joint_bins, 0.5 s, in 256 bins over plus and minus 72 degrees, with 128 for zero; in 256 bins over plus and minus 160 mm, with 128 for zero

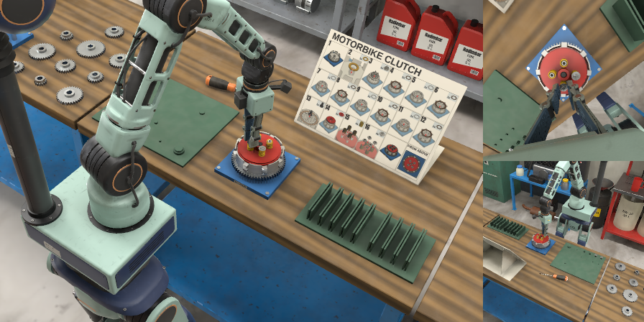R joints 16 23 6 116 -3 41 20, 450 -82 1002, 0 0 -100, -48 -88 0, 18. Torso joints 431. Base. Camera -550 -662 2113, 59 36 -72, 56 -83 5

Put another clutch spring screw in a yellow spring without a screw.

106 128 102 128 143 128 224 1 128 128 128 128
